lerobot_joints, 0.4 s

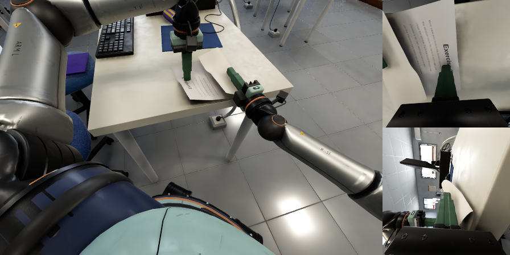R joints 62 19 -82 98 -24 -29 -2, 538 133 770, 67 74 1, 0 1 -100, 0. L joints 104 49 -95 94 -81 96 -91, 468 257 753, 1 1 -100, -70 72 0, 0. Torso joints 76. Camera 101 35 1084, 49 27 -83, 49 -87 0
{"right_j1.pos": 61.9, "right_j2.pos": 18.9, "right_j3.pos": -82.4, "right_j4.pos": 97.9, "right_j5.pos": -24.3, "right_j6.pos": -29.1, "right_j7.pos": -2.1, "right_grip.pos": 0, "left_j1.pos": 104.0, "left_j2.pos": 48.9, "left_j3.pos": -94.6, "left_j4.pos": 94.0, "left_j5.pos": -81.3, "left_j6.pos": 95.5, "left_j7.pos": -90.8, "left_grip.pos": 0, "t1.pos": 75.6}

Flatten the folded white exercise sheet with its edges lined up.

{"right_j1.pos": 62.5, "right_j2.pos": 19.9, "right_j3.pos": -81.8, "right_j4.pos": 96.7, "right_j5.pos": -23.8, "right_j6.pos": -27.0, "right_j7.pos": -1.7, "right_grip.pos": 0, "left_j1.pos": 103.7, "left_j2.pos": 48.9, "left_j3.pos": -94.8, "left_j4.pos": 94.0, "left_j5.pos": -81.6, "left_j6.pos": 95.3, "left_j7.pos": -90.8, "left_grip.pos": 0, "t1.pos": 75.3}
